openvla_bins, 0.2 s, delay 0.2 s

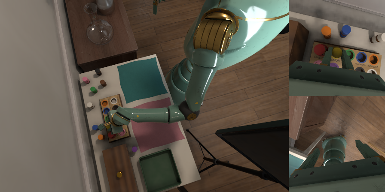R 95 -568 976, 0 28 96, 48 -84 25, 110. L -192 165 847, -48 38 79, -27 -92 28, 28. Base. Camera 1738, 0 -28 -96

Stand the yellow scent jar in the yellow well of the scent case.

128 128 128 128 128 128 255 129 128 129 128 128 128 99 128 128 128
